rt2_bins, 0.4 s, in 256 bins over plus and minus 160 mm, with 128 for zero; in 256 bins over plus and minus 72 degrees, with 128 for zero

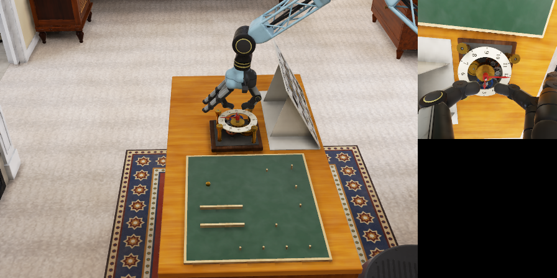R 837 -179 140, 6 1 -100, 96 26 7, 26, tips 0 -26 158, 30 122 159, 0 23 160, -30 118 163. Camera 600 1388 1205, 17 -78 -61, -98 -21 -1

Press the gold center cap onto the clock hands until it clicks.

0 128 129 133 128 128 128 211 128 128 128 128 128 128 128 128 128 128 126 129
